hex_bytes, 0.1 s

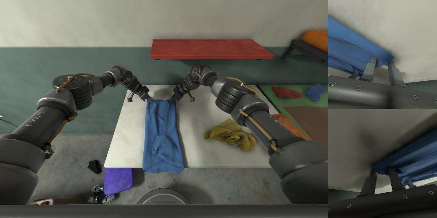R 57 573 595, -49 85 20, -42 -4 -90, 30. L -92 573 593, 49 85 21, -44 4 90, 30. Base. Head 0 49. Camera 1392, 0 75 66, 100 0 0

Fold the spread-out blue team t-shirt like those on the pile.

7FC815802800800800CCE8007F07FD800800800CA1800800800800800
